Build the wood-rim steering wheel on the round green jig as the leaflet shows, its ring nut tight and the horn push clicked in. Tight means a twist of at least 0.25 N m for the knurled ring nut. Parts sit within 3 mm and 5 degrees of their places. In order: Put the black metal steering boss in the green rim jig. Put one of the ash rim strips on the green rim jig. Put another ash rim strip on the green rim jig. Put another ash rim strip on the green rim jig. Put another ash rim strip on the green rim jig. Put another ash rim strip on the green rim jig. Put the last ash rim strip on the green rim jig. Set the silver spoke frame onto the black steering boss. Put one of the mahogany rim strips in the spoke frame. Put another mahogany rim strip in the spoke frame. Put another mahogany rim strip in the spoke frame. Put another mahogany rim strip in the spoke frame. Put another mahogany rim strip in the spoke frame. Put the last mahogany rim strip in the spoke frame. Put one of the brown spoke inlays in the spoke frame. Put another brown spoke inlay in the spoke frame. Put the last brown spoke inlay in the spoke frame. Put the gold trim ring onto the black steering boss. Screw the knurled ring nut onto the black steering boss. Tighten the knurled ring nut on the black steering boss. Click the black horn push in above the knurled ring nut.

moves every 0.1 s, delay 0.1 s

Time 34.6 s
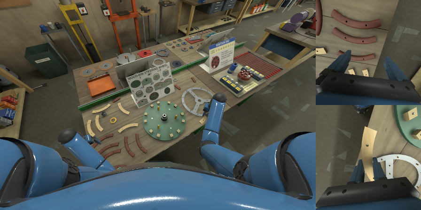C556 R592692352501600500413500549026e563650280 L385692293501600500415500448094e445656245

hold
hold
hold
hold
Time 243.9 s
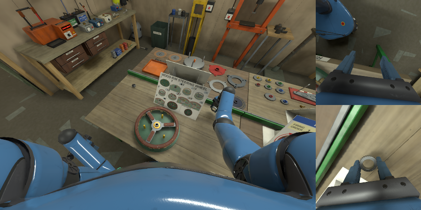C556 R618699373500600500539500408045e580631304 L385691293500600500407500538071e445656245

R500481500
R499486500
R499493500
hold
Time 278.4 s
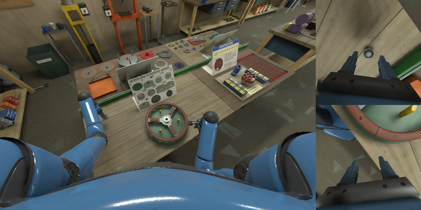C556 R573691316499600500491500600058e548656244 L378700359500600499414500550059e417641290

R546500476 L500516503
R546501476 L501507500
R544502477
R540501480
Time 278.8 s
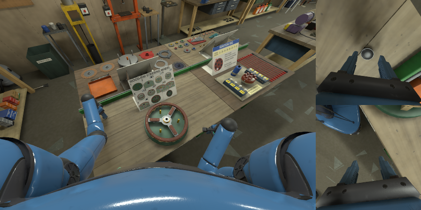C556 R595691304499600500491500600058e546656245 L378704360500600500414500551059e417641290

R533499483
R524499486
R514500491
R506500497
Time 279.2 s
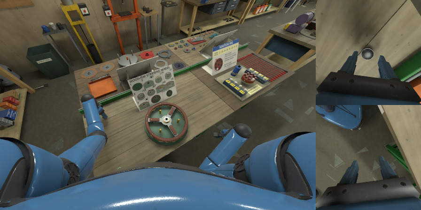C556 R603691299500600500491500600058e548656247 L378704360500600500414500551059e417641290

hold
hold
hold
hold
hold
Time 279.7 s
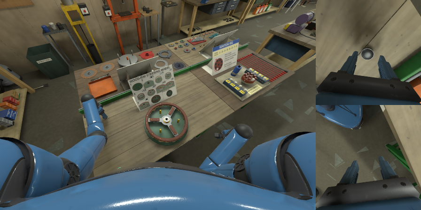C556 R604691299500600500491500600058e548656247 L378704360500600500414500551059e417641290

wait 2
L503507502
L505515503
L504517502
L501515501
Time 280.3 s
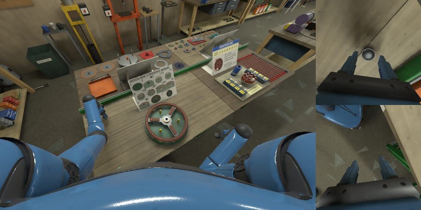C556 R604691299500600500491500600058e548656247 L379709361500600500414500551059e417640291

L500511500
L500507500
hold
hold
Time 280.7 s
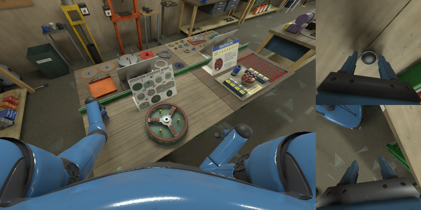C556 R604691299500600500491500600058e548656247 L379713361500600500414500551059e417640292

L500499500500501500460
L500500499500500500460
L500500500500500500460
hold
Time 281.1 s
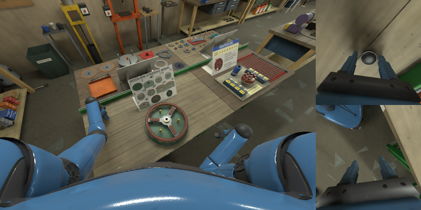C556 R604691299500600500491500600058e548656247 L379713360500600500414500551059e417640292

L500499500
L500499499500500500460
L500498499500500500490
L500492499500500500490
